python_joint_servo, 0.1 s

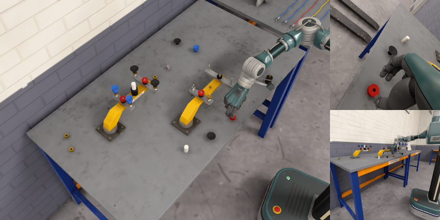R joints 81 31 -91 98 88 -48 -11, 515 68 917, 1 0 -100, 24 97 0, 37, tips 15 21 124, 24 73 125, 6 73 126, -10 40 66, -21 39 60. Torso joints 691. Base. Camera 361 972 2155, 29 -50 -82, -88 -48 -2
arm.servo_j([1.415, 0.536, -1.597, 1.703, 1.535, -0.843, -0.200])
arm.gripper.move(0.037)
arm.move_thumb(0.015, 0.021, 0.124)
arm.move_index(0.024, 0.073, 0.125)
arm.move_middle(0.006, 0.073, 0.126)
arm.move_ring(-0.010, 0.040, 0.066)
arm.move_little(-0.021, 0.039, 0.060)
torso.move(0.691)
base.move(0.000, 0.000, 0.000)

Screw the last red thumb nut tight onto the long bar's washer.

arm.servo_j([1.408, 0.534, -1.596, 1.696, 1.542, -0.842, -0.219])
arm.move_thumb(0.015, 0.020, 0.124)
arm.move_ring(-0.010, 0.040, 0.067)
